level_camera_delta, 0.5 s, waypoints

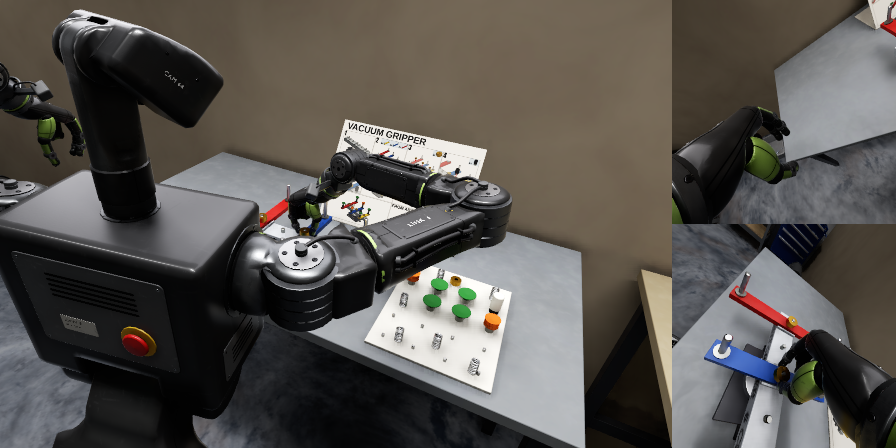R -43 550 840, 0 100 0, -82 0 58, 8, tips 6 30 123, 17 61 125, 7 44 63, -10 41 57, -21 41 51. L -568 395 856, 0 100 0, -25 0 -97, 42, tips 15 -19 124, 23 -76 125, 6 -76 125, -10 -40 66, -21 -39 59. Base. Camera 660, 3 53 85, 100 -6 0

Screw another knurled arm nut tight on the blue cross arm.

R501500500500495500492t506506499i500495498m500501499r499502499l500500500 L501500501500500500501t500500500r500500500l500500500 B500500500
